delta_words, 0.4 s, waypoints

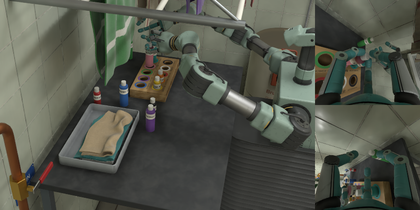R -50 886 1862, -93 29 -24, 28 96 7, 51, tips 0 -34 147, 29 16 147, -29 17 146. L -8 871 1702, -65 36 67, -25 -93 26, 15, tips 0 14 143, 15 -6 144, -15 -6 144. Base. Camera 1027, 2 57 82, 100 -3 0

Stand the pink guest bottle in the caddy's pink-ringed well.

R right 0 open 1t500500500i499500500m501499501 L right 4 away 4 tipaway 0 close 14t500500500i491502496m508502497 B500500500
